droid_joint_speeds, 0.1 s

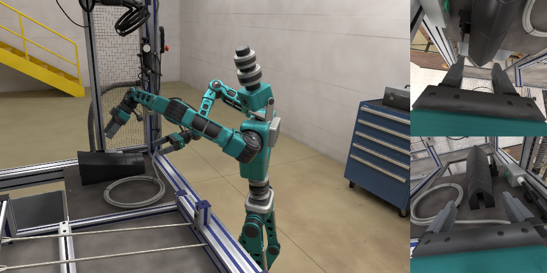R joints 114 10 -128 112 -7 -46 -50, 496 111 100, 68 69 -24, 71 -70 0, 94. L joints 119 16 -122 55 88 -81 78, 666 252 200, 43 45 -78, -71 71 2, 57. Torso joints 261. Camera -155 1330 702, 30 -88 -37, -94 -33 3

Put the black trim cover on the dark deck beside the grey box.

done
